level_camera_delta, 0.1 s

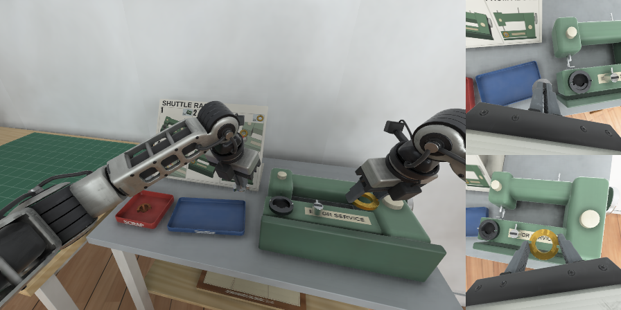R 293 317 371, -5 90 43, 99 0 12, 56. L 21 332 445, 23 90 37, 85 0 -53, 5. Camera 498, 0 50 87, 100 0 0

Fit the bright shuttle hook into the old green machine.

R500500500500500500490 L530498493500519500495
